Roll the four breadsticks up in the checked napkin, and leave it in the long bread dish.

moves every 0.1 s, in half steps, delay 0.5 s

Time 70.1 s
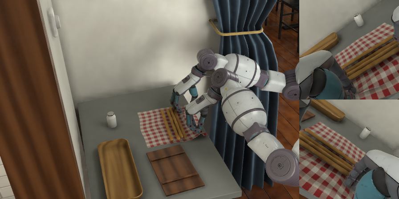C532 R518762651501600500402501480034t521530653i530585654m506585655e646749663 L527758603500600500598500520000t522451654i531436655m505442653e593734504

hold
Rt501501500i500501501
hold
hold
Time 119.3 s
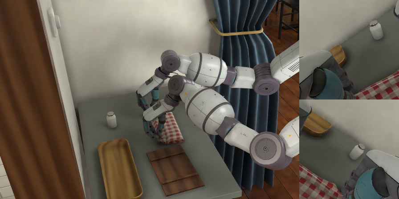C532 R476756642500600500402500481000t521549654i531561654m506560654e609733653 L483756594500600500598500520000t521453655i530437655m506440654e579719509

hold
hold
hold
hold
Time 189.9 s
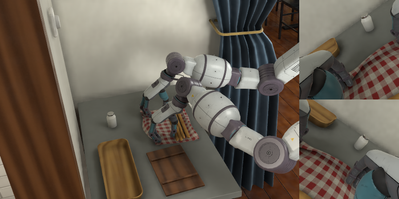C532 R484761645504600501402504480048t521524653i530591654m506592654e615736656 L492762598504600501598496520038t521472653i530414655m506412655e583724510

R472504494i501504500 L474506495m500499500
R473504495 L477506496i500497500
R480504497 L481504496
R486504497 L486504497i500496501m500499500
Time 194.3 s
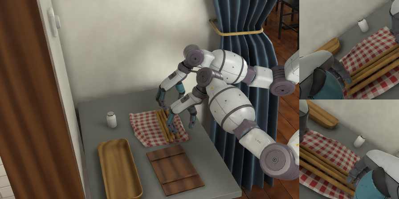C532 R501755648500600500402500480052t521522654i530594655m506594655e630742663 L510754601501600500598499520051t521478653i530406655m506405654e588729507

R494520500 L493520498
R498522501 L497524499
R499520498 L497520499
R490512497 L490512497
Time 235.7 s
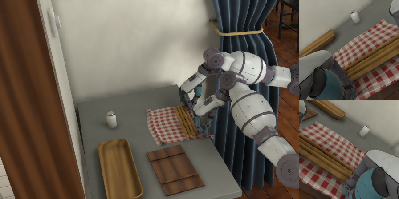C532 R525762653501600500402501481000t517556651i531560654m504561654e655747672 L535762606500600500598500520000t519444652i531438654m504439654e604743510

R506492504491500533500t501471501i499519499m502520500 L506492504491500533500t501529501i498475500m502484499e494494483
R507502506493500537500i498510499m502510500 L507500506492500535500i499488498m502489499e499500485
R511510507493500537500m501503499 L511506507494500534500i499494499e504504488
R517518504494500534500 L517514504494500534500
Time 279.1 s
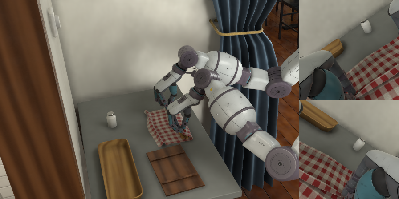C532 R496754646500600500402500481000t517547652i529558653m504560654e625742659 L508753599500600500598500519000t521456653i529438654m506444652e594735511

R496500500t505498499i501513501m501512499 Lt501499498i501491500m500487501
R491502499t504486501i501521502m500518501 L496500500t500510500i501480501m500474502
R489504498t504483502i501523501m501515500 L486502497t500513501i501479501m500476502
R489508498t501485502i500517500m500514501 L479504495t499513501i501483499
R486512497t500494501i500507500m500507500 L475510497t500506500i500493499m500495500
R486512497t500499500i500501500 L476514498t500501500i500499499
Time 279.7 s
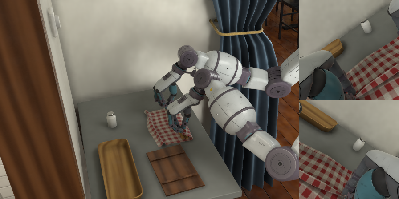C532 R496754646500600500402500481000t517548652i529560654m506563654e625741659 L508753599500600500598500519000t522456653i529438655m506442652e594735511

R486512497 L477518496
R486514497 L479520495
R489514498 L483520496
R490514497 L486516497
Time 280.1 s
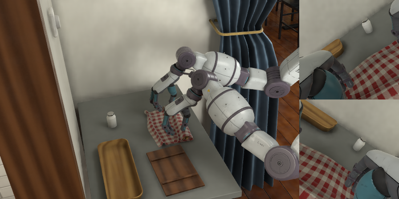C532 R493755646500600500402500481029t522532653i530584654m506581654e623741658 L505754598500600500598500519030t521467653i530417654m506416654e593734512

R486502497 L483504496e490492497
R481490496 L480488497
R477478496 L476478494
R479474495 L476474494
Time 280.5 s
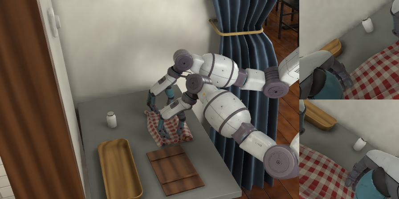C532 R490758645500600500402500481030t522532653i530583655m506583655e622740657 L500758597500600500598500519030t521467653i530417654m506416654e593733512

R481474496 L479474495
R486480497 L486482497
R493490498 L495492498
L497496499
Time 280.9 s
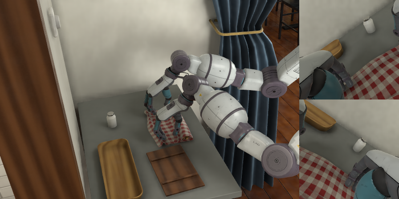C532 R487758645500600500402500481030t522532653i530583655m506583655e619739656 L496758597500600500598500519030t521467653i530417654m506416654e591732512

hold
hold
R490508502t500499500i500501500m500502500 L494508502t500501500i500498500m500499500
R479518501502500499500 L486516503
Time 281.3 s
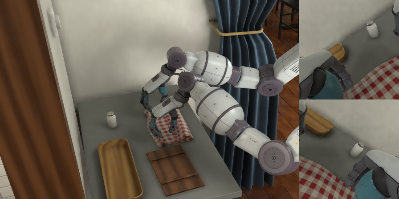C532 R483753644500600500402500481030t522532653i530583655m506583655e614736655 L492753595500600500598500519030t521467653i530417654m506416654e588729513

R475526501m500501500 L482524503
R477528502 L482526503t500501500
R485528501 L488526502
R494522502 L496522501
R500514500 L500514500
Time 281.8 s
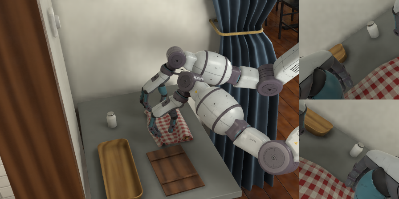C532 R482753644500600500402500481031t522532653i530583655m506584655e614736655 L492753596500600500598500519030t521467653i530417654m506416654e588729513

hold
R500500500
hold
R500502500
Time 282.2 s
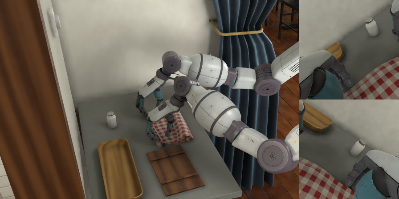C532 R477759644501600500402501481032t522532653i530584655m506585655e611734654 L488759596500600500598500519032t521468653i530415654m506416654e588729515

R500506500 L500506500
R500510500 L500510500
R500514500 L502512499
R500514500 L500510500
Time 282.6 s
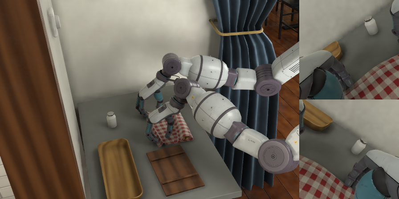C532 R477761644500600500402501481032t522532653i530584655m506585655e611735653 L488760596500600500598500519033t521468653i530415654m506416654e588729515

Ri500501500 L500512500
R500512500m500501500
Ri500501500 L498512501
R500510500 Lt500502501
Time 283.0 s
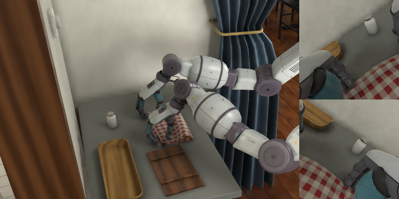C532 R477762644500600500402500481032t522532653i530584655m506584654e611735653 L488762596500600500598500519033t521469653i530415654m506416654e589730515

Rt500498501 Li500501501
hold
Lt500503501
hold
Rt500500501i500499500m500499500 Lt500499500i500503500m500501500
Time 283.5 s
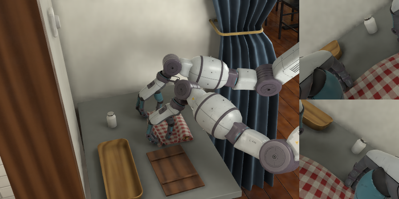C532 R477762644500600500402500481032t521532653i530585654m506585654e612735653 L488762596500600501598500519032t521468653i530415654m506416654e589730515

R498510501499500498500t500504500i500496500m500496500 L500510500497500499500t500495500i500506500m500504501
Rt500505500 Li500506500
R498510501501500497500t500506499i500496500m500496500 L497510499t500495500i500506500m500505500
R498508501i500495500m500496500 Lt500494500i500507500m500506500
Rt500505500m500496500 L497508499t500494500i500506500m500506500
Ri500495500m500496500 L497508499t500493500i500507500m500505500
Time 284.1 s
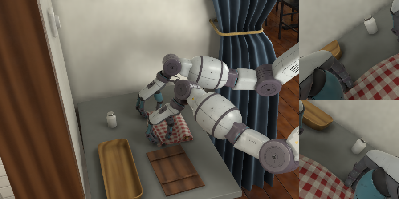C532 R478762644500600500402501481031t521533653i530585654m506585654e611735653 L488762596500600501598500519031t521468653i530417655m506416654e589730515

Ri500494500m500496500 Lt500492499i500507499m500506499
Rt500504500i500494500m500496500 Lt500491499i500507500m500506500
R500510500t500505500i500494500m500495500 Lt500491499i500506500m500505500
Ri500493499m500495500 Li500506500m500505500
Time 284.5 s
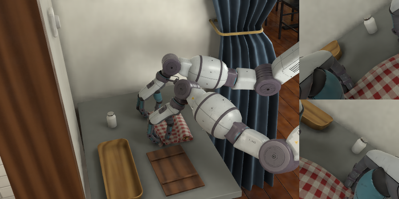C532 R477762644501600500402501481021t521539653i530581655m506579654e611734653 L488762596500600500598500519020t521464654i530425655m506423655e589730515

Rt500504500i500493499m500495500 L497510499t500494500i500506499m500506500
Rt500504500i500493499m500495500 L500510500t500494500
Rt500504500i500495500m500495500 Lt500493500m500505500
Rt500504500i500495500m500495500 Lt501492498i500507498m500502499
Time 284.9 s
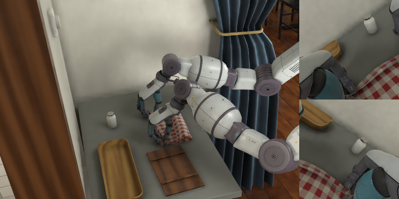C532 R477762644501600500402501481012t522542653i530576655m506574654e611734653 L488762596500600500598500519006t521458654i530433655m506430655e589730515

Rt500505500i500495500m500495500 Lt502480493i499515494m500506497
R500510500t500506500i500494500m500495500 Lt504469487i498522490m501509495
Ri500493499m500496500 Lt504466485i498524489m501510495
Rt501514495i500490496m500497498
